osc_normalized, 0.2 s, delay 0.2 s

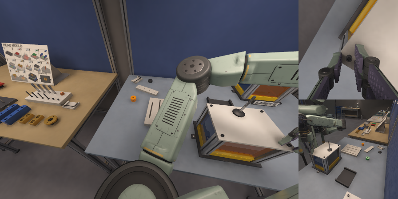R 233 -489 186, 0 0 -100, 99 17 0, 19. Base. Camera 235 -22 500, 69 -19 -70, -27 -96 0

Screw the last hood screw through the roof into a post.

[0.004, 0.001, 0.000, 0.002, 0.000, 0.695, 0.68, 0.000, 0.000, 0.000]
